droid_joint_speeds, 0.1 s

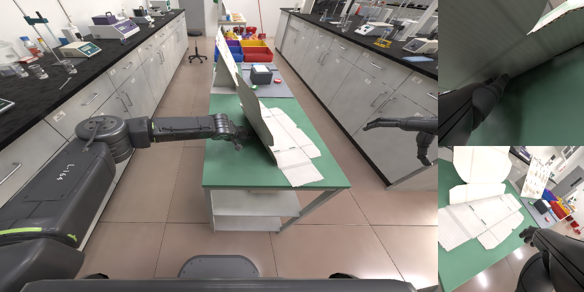R joints 79 103 -67 105 109 -68 -23, 401 -478 963, -1 0 -100, 91 42 -1, 81, tips 13 -31 89, 18 110 89, 3 111 91, -11 111 88, -26 105 71. L joints 84 15 -99 87 57 -43 41, 555 -94 798, 7 -7 -99, -69 72 -10, 26, tips 46 -87 63, 22 -120 81, 4 -130 85, -14 -118 87, -33 -103 71. Torso joints 600. Base. Head 0 48. Camera 132 -2 1268, 67 0 -75, 0 -100 0

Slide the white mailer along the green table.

[0.00, 0.00, 0.00, 0.00, 0.00, 0.00, 0.00, 0.00, 0.000, 0.000, 0.000, 0.000, 0.000, 0.000, 0.000, 0.000, 0.000, 0.000, 0.000, 0.000, 0.000, 0.000, 0.000, -0.04, -0.25, 0.03, -0.27, 0.03, 0.00, -0.04, 0.68, 0.000, 0.000, 0.000, 0.000, 0.000, 0.000, 0.000, 0.000, 0.000, 0.000, 0.000, 0.000, 0.000, 0.000, 0.000, 0.000, 0.000, 0.000, 0.00, 0.00, 0.00]
